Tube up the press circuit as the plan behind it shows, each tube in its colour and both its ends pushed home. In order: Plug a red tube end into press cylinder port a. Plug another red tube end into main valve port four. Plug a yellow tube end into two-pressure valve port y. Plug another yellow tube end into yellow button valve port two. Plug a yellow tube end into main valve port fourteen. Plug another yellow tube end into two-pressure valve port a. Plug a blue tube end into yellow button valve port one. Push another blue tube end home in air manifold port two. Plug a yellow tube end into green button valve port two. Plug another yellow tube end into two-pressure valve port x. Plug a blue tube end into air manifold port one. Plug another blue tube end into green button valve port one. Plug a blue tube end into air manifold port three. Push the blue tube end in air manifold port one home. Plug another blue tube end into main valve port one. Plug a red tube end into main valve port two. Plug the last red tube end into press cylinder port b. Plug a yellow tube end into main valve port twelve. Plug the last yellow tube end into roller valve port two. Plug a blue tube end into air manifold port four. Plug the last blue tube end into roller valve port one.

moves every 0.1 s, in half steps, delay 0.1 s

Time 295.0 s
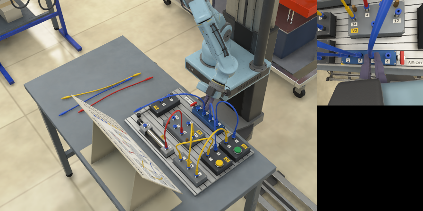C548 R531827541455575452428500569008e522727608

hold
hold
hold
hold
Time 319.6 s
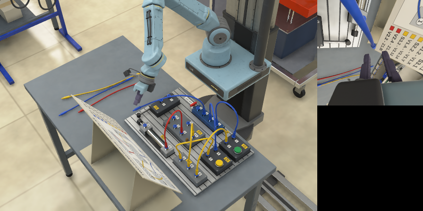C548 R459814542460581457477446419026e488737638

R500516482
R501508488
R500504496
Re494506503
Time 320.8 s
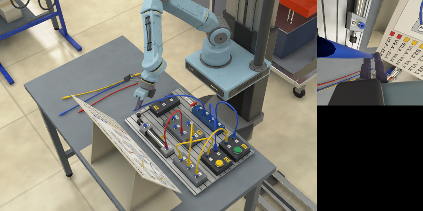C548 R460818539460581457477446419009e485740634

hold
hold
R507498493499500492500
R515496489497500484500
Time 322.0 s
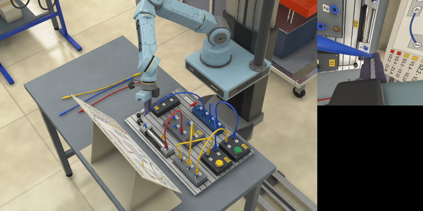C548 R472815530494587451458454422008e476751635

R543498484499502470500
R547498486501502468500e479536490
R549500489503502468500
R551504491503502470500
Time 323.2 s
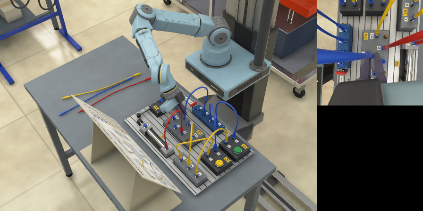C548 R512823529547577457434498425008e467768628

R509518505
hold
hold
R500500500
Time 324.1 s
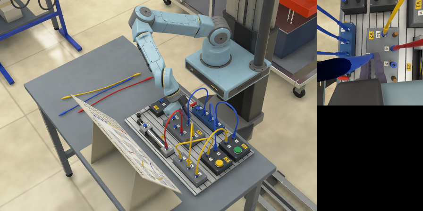C548 R513827530548577457433500426008e466770628

R500500500
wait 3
R500502498
hold
hold
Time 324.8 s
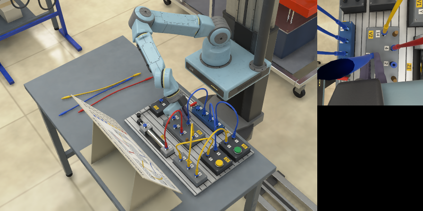C548 R513828530548577457433500426008e466770628

hold
R500502500
R500504500
R500506500
R500506500
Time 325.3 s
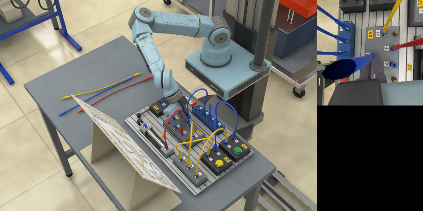C548 R513828530548577457433500426008e466770628

R500506500
hold
hold
R500510500
R500516498
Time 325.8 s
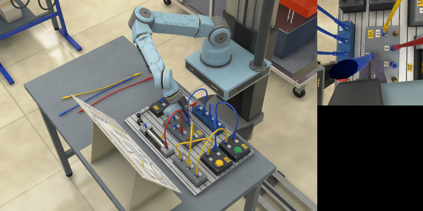C548 R513829530548577457433500426008e466771628

R500518498
R502520498
R502522498
R502522498
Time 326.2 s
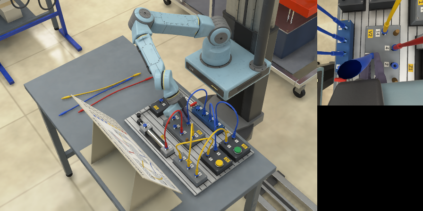C548 R513830530548576456433499426008e466771628

R502516498
hold
hold
hold
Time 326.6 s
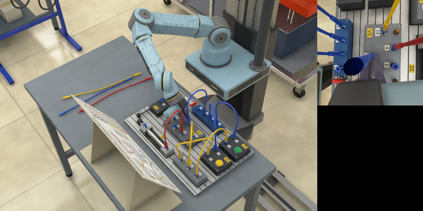C548 R513832530548576456433499426007e465772628

hold
R502504500
R500498500
R500494500
R500492500
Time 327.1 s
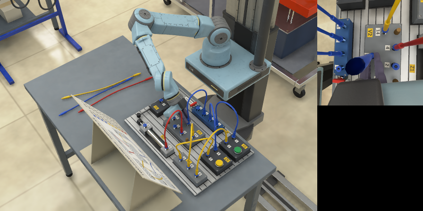C548 R513832530548577457433500426008e466772628

hold
hold
R500492500
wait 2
R500492500498500498514
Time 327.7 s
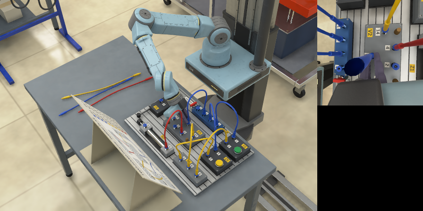C548 R513831530547577458433501426008e466771627

R500492500498500498511
hold
hold
R495494507500500502500
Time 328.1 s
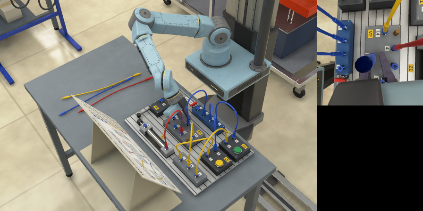C548 R513830530548577457433500426019e466771628

R486476519502502502500
R473458535506508503500e504468544
R462448548509516505500
R459450554513520507500
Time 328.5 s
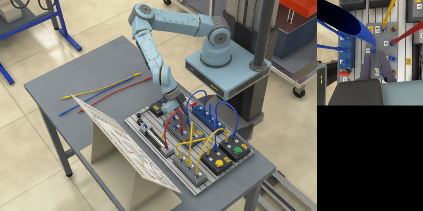C548 R510825534545578457431501428019e466767633

R463462552515524509500
R468474545517528510500
R472480541517528510500
R473484539519528510500
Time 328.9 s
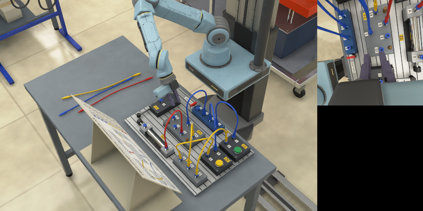C548 R502816545532585459419503442019e473752644

R475488538519528510500
R479490536517528510500
R477494536519528508500
R477496534521526506500e534466503
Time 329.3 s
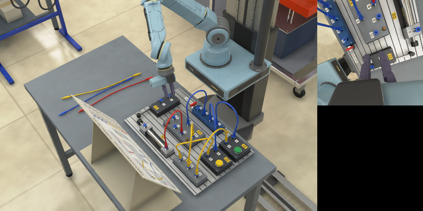C548 R496814553517592465408503462019e484739648

R475498534520526504500
R479500536522526502500
R483502538524526502500
R485504536524526500500
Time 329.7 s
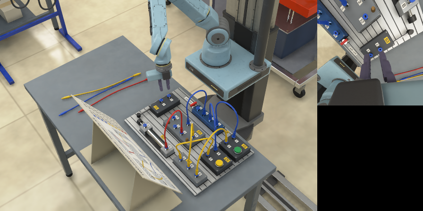C548 R491813561508597478402504482019e491732648

R485504536522526498500
R485504536524526498500
R487504535524524498500
R487506535524524498500
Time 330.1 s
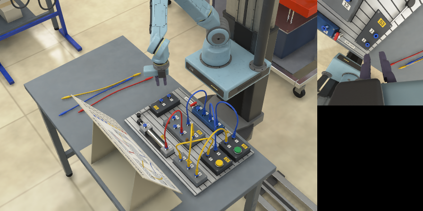C548 R488814570507600496400507506019e496729646

R489506537524524498500
R489506537524526498500e501502492
R489506535522526498500
R489506535522524496500
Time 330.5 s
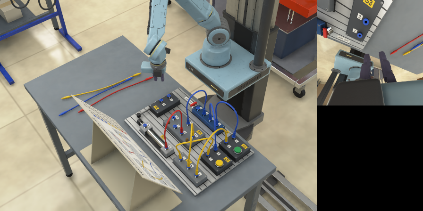C548 R485815578509599511403506524019e497728644

R487506537524524496500
R485508538524526496500
R485508536522526494500
R485508538521526490500
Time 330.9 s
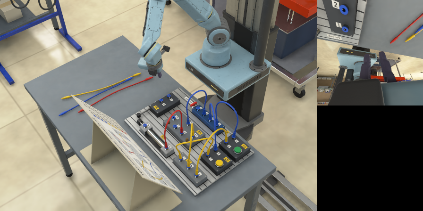C548 R483817586515596525410503543019e496729642

R482510542521526486500
R480510544519524486500
R478510546517524484500e469522513
R478512544517526484500
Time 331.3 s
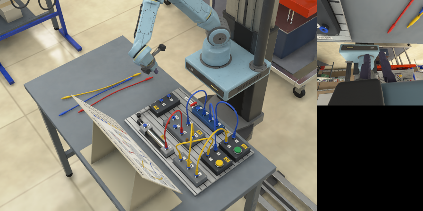C548 R478819596532588536422503562019e490734643

R476514544517526484500
R480516542516524482500
R481522538516524482500
R483528534516526482500
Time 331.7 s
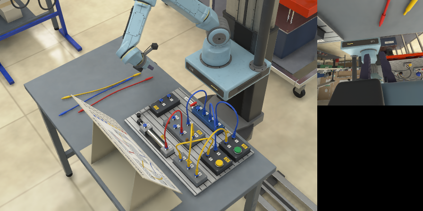C548 R473822606550578538436504577019e484740645

R485530530516526482500
R488542521515522487500
R493558511511516489500e458552502
R498562502507512491500
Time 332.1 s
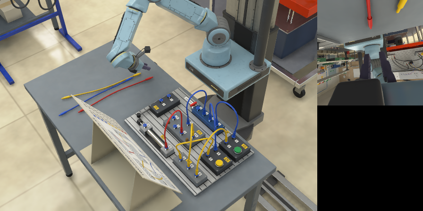C548 R470829611564568536450501587019e477746646

R498552500
R500532498502502500500
R500514498
hold
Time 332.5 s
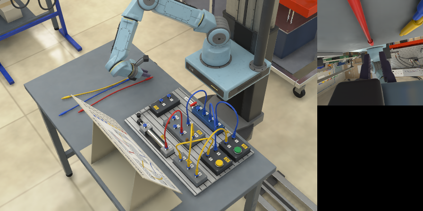C548 R470840611569564535455500589019e471755645

hold
R500506502
R500514502
R500520502
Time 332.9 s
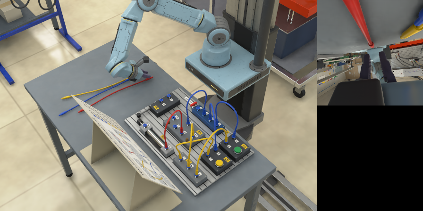C548 R470841612569564535455500589019e471755645

R500524502
R500520502
R500514502
hold
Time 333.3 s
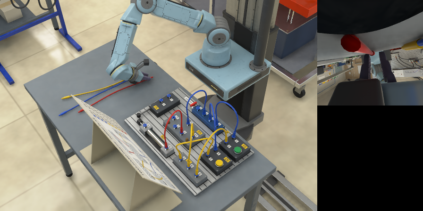C548 R470846612569564535455500589019e469758645

R500502500
R500500500500500500480
hold
hold
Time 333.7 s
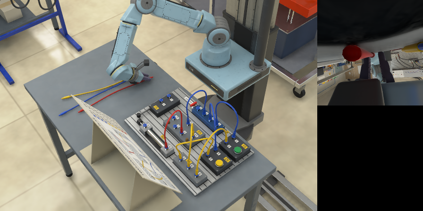C548 R470846612569564535455500589013e469759645

hold
hold
hold
hold
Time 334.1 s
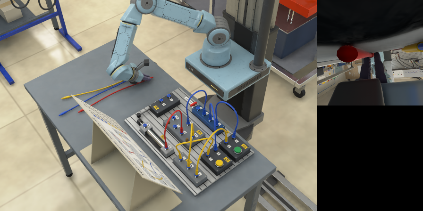C548 R470846612569564535455500589009e469759645

hold
R498484498495500507500
R494464497491500515500
R490442497488500521500e539440527
R487428495484500524500
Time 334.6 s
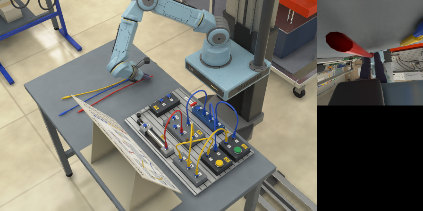C548 R470842612565569532455500589008e472754646

R486412495480500522500
R487404491480500520500
R489404489479502516500e561440528
R493406489479502512500
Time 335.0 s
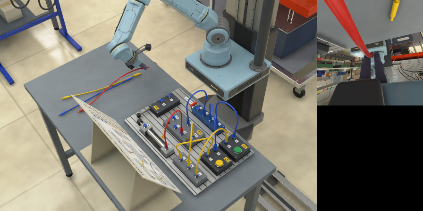C548 R467824610552583522455505589008e484738653

R491406489479502512500
R489408489477502512500
R491426489473502511500e543472528
R493446487471504509500
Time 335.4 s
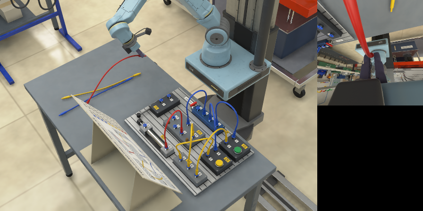C548 R465803608544590507455515588008e497728658

R495460486469506507500
R497466486467504507500
R497472486467504507500
R497474486469506507500
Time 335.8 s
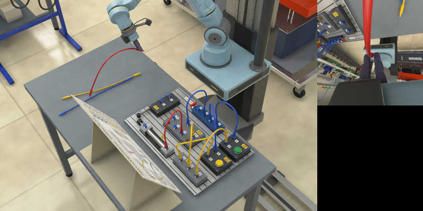C548 R463793605538591484456533584008e504724664

R497476486468506505500
R499478486468506505500
R499484486468506505500
R501486484466506505500e511500535
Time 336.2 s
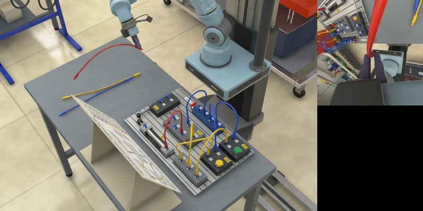C548 R463787601532585458458552574008e510722671

R501488484466506505500
R502490484469506507500
R504492480469504507500
R506492475469502509500
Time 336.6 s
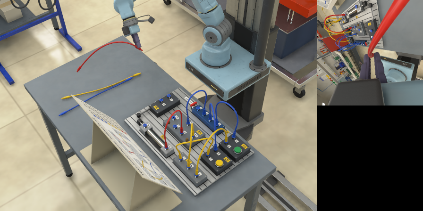C548 R463785598527575440458566563008e511722677

R505494471471500515500
R509498465476496520500
R512502457482492524500
R515508448488490527500
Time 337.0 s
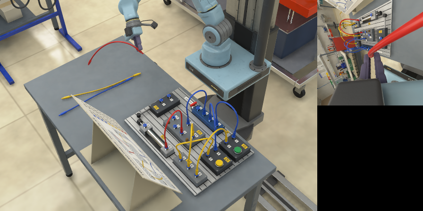C548 R465784591520563425450573547008e510724683

R523510442493488529500
R524510439495488531500
R524512439495488531500
R526514437497486528500
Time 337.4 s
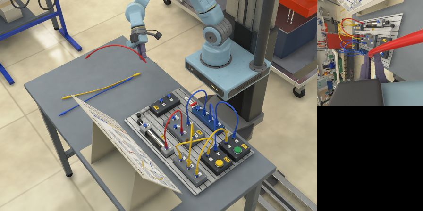C548 R469786577513561422429561536008e506725679

R528518437499484528500
R530520437501484528500
R532524439505482528500
R535528441507482528500
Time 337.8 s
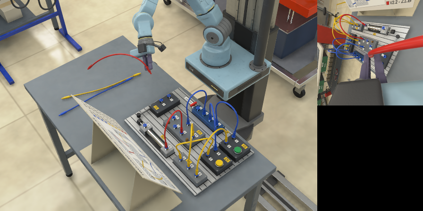C548 R476790563510563423414544525008e502725669

R533536441506482526500
R534542439508482525500
R535544441508482523500
R535540447508484521500
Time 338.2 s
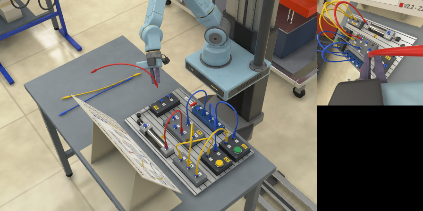C548 R484798549508569428404525514008e501725654

R526532459506488518500
R519522472505492514500
R509512487
hold
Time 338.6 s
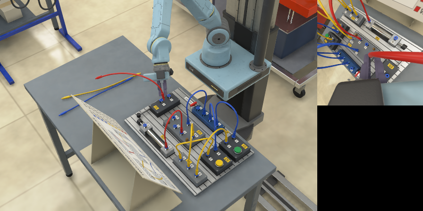C548 R489804542505572431401514507008e502725645

hold
hold
hold
hold
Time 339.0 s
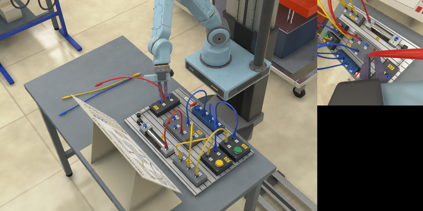C548 R489805541505573432401513507008e502725644

hold
hold
hold
hold
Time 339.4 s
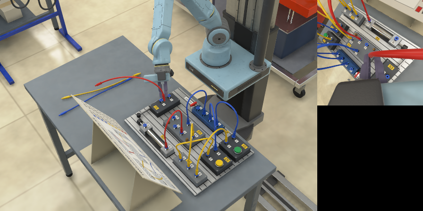C548 R489805541505573432401513507008e502725644

hold
hold
hold
R502502500
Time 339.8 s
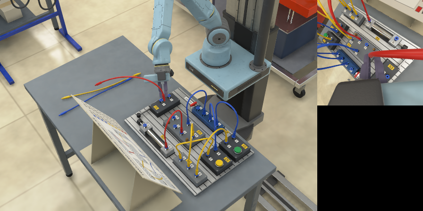C548 R489805541505573432401513507008e502725644

R507506491500500502500
R514514483502500504500
R523524472503500506500
R527532467503500508500
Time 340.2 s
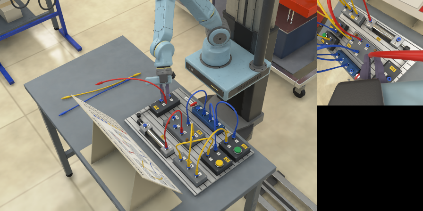C548 R491807538504574432401511507008e503725641

R525538466505500510500
R523540466505500510500
R521542468503500508500
R517544470503500508500
